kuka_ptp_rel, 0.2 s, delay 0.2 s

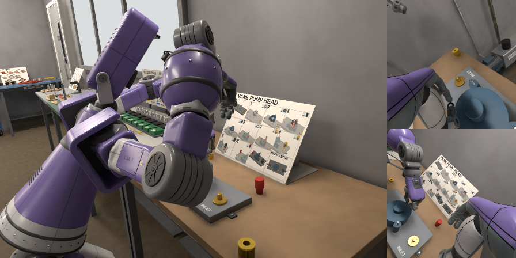R joints 143 86 -54 123 -66 101 -159, 332 -299 322, 0 0 -100, 91 42 0, 52, tips 15 13 124, 23 80 125, 6 81 125, -10 40 66. L joints 134 25 -94 115 102 -48 -1, 387 -96 124, 0 -2 -100, -1 100 -2, 3, tips 18 -33 106, 18 -59 108, 6 -44 66, -10 -41 59. Torso joints 355. Base. Camera -54 -909 517, 43 85 -30, 88 -47 -7

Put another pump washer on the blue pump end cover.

R: PTP_REL {A1 0.11, A2 -0.19, A3 0.07, A4 -0.10, A5 0.00, A6 0.15, A7 0.11}
R: GRIP(52.7)
L: PTP_REL {A1 0.81, A2 -3.30, A3 -1.48, A4 1.66, A5 -4.56, A6 1.89, A7 6.86}
L: GRIP(0.0)
